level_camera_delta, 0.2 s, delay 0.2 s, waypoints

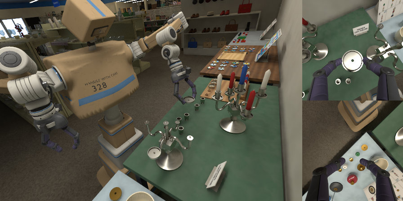R -348 375 350, 1 100 0, 99 0 13, 36, tips 0 -27 146, 0 26 146. L 132 382 597, 26 87 -43, -86 1 -51, 47, tips 0 32 146, 0 -32 146. Base. Camera 637, -6 53 85, 99 12 0

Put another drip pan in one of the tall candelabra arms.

R500500500500500500500i500501500 L490499459500496500486t500492498i500513497 B500500500
